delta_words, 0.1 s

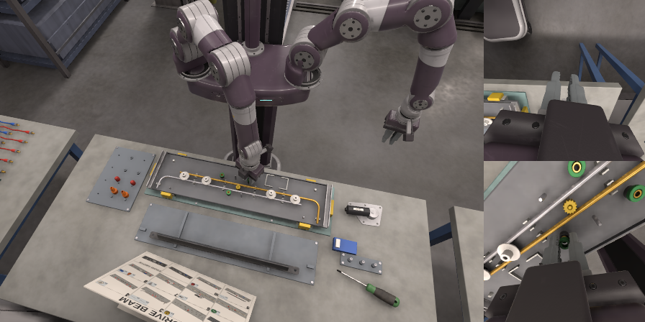R 6 952 472, -1 100 0, -77 -1 64, 17. L 521 853 581, -1 100 0, 92 1 -39, 16. Base. Camera 1015, -2 87 50, 100 2 0

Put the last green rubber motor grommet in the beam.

R left 1 down 1 near 1 close 1 L right 0 close 1 B500500500
